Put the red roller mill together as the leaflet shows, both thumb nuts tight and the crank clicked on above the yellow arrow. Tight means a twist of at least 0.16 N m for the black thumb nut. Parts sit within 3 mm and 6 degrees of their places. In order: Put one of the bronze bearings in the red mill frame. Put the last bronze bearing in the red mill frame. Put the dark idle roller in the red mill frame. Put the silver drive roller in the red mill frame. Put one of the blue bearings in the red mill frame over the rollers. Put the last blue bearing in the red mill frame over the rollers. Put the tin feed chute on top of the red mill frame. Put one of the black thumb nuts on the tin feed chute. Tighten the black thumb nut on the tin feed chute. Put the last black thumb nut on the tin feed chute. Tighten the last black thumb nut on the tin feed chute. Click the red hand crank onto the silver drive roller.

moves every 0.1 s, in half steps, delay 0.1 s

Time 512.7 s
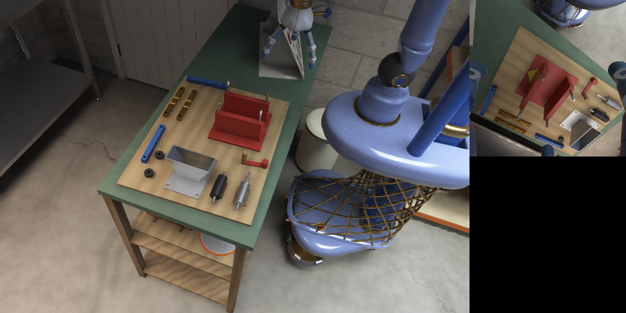C552 R549653470499600500475500403142t500418647i571541647m429541647e630577464

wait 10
B503504498
B510514492
B518527485
B525537480
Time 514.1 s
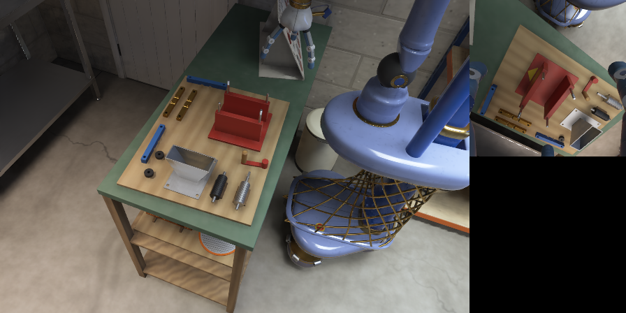C552 R548653469499600500474500403142t500418647i571541647m429541647e627577462

B529542477
B529541477
B525536480
B518527485
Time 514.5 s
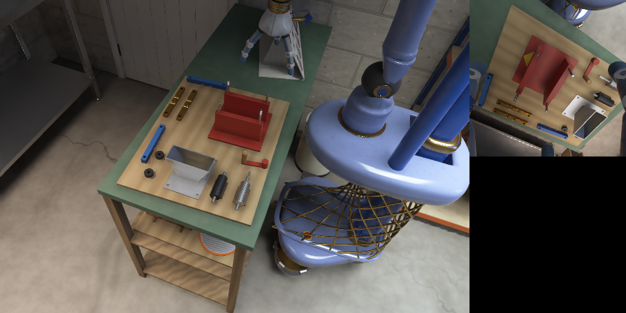C552 R532654462500600500468500405142t500418647i571541647m429541647e612577450

B509514492
hold
hold
hold
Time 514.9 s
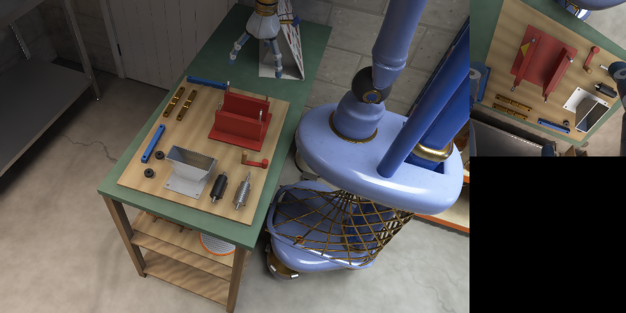C552 R526653460500600500465500406142t500418647i571541647m429541647e605577446

hold
hold
R481480506500512500500t500502500i499499500m501499500
R454466514500526500500t500507500i494497500m506497500
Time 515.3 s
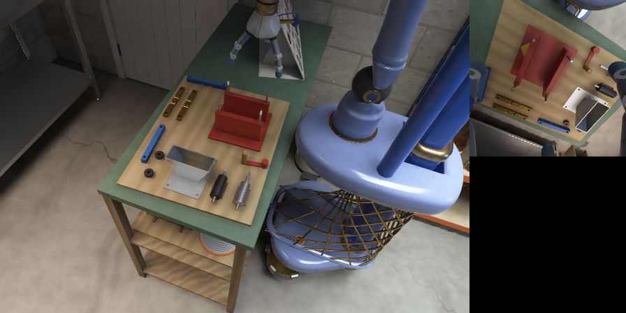C552 R526653460499600500465500406142t500418647i571541647m429541647e605577446

R420484527498544500500t500512500i490494500m510494500
R395510537498562500500t500511500i490495500m510495500
R386536543498570500500t500509500i491495500m509495500
R387556545498570500500t500506500i491495500m509495500
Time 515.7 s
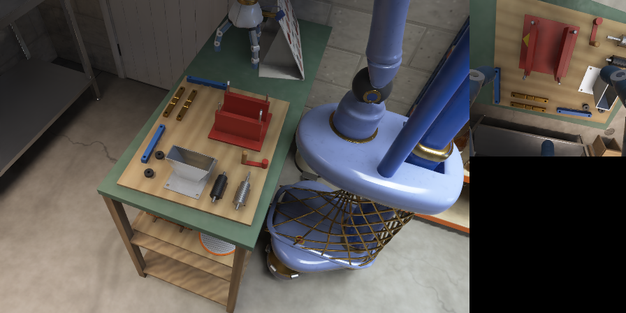C552 R510650465500600499438499422125t500429647i561535647m439535647e590579450

R397574545500568502500t500505500i491494500m509494500
R408586546502566502500t500505500i491495500m509495500
R417596544502564502500t500506500i491495500m509495500
R421604543501562504500t500507500i490495500m510495500
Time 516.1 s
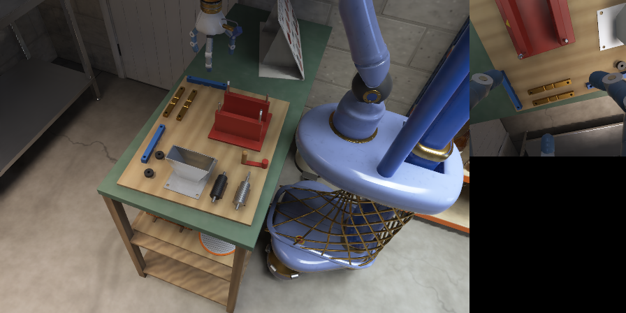C552 R490662473501600499410500457107t500436647i552530647m448530647e566590456

R431610539501558504500t500508500i490494500m510494500
R440614537502556502500t500508500i490494500m510494500
R452616533502550502500t500508500i490494500m510494500
R461616529503544503500t500508500i489494500m511494500
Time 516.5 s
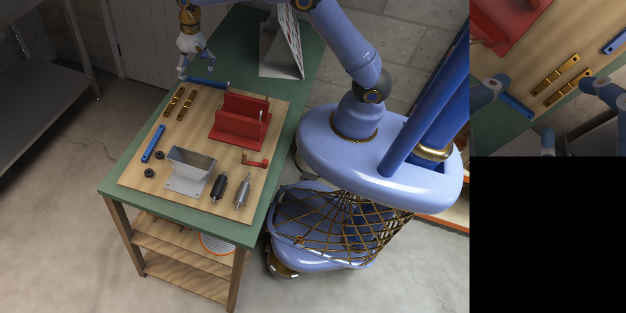C552 R473688483501600499400501506081t500446647i540523647m460523647e548605460

R476596520503532503500t500509500i494496500m506496500
R486572511502518502500t500512499i495497499m505497499
R495544505500508502500t500512499i496498499m504498499
R498522502t500502499i497499499m503499499
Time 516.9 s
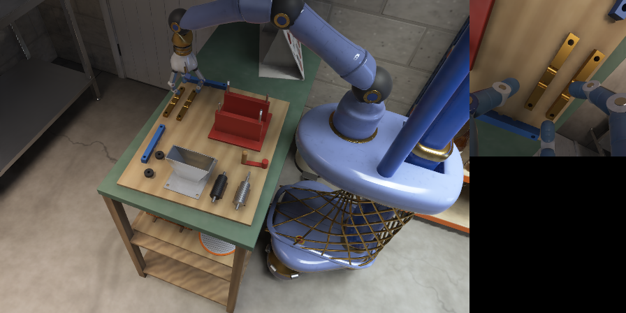C552 R467709488501600500404501530060t500457647i531518647m469518647e539618462

R500508500t500505499i489494497m511494497
Rt500502500i499499500m501499500
Rt500504501
Rt500503501
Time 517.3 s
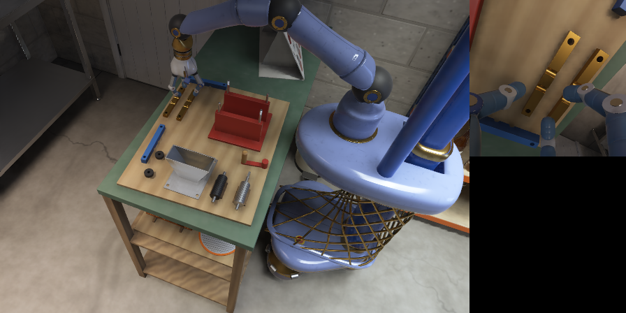C552 R467712488500600500405500531044t500464646i523514645m477514645e538619462

R500502500t500505499i495497498m505497498
R500518498t500502500i501501501m499501501
R499536496i502501501m498501501
R499548496500498500500
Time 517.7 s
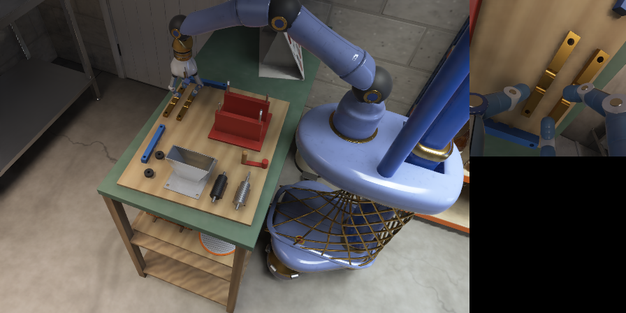C552 R467713488500600500405500530042t500469646i524514645m476514645e538619462

R500552498
R500544500
R500534502
R500520502
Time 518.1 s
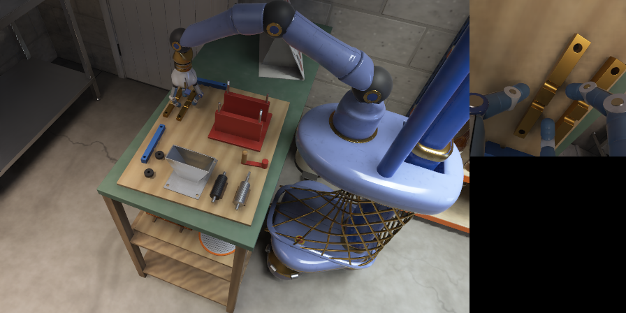C552 R467723487500600500405500530047t500468647i527516647m473516647e535624463

R500512500
hold
hold
hold
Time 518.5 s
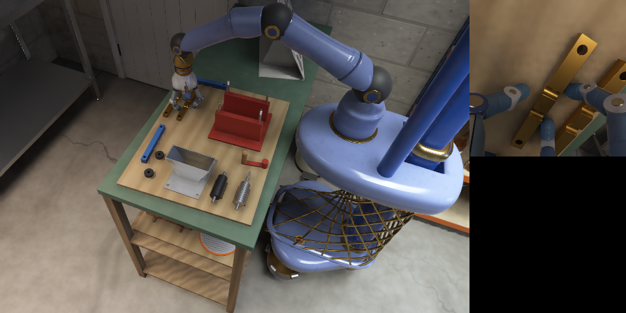C552 R467727487500600500405500530048t500468647i528516647m472516647e534626463

hold
Rt500510500i499499500m501499500
Rt500512501
Rt500516498
Rt500517496
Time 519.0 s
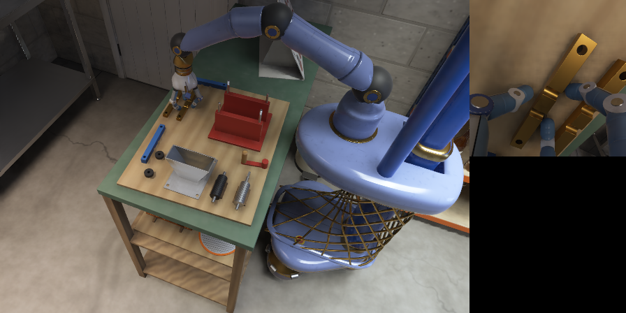C552 R467727487500600500405500530042t500475647i527515647m473515647e534626463

Rt500518494
Rt500517494
Rt500517494i499498500m501498500
Rt500517493i499494499m501494499
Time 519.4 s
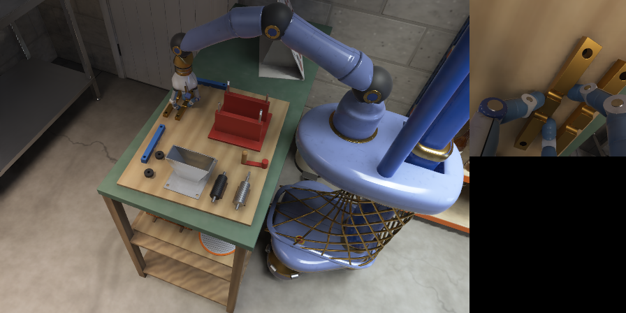C552 R467727487500600500405500530034t500489645i527518647m473518647e534626463

Rt500518492i498489498m502489498
Ri498484497m502485497
Ri496483496m504483496
Ri494482495m506482495
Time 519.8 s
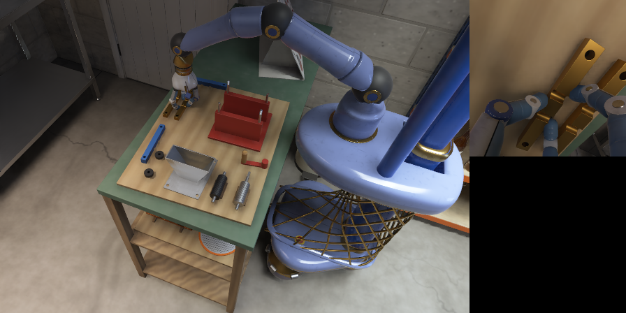C552 R467727487500600500405500530034t500492646i527520647m473520647e534626463

hold
R502496500
R502486500
R500466500500504500500
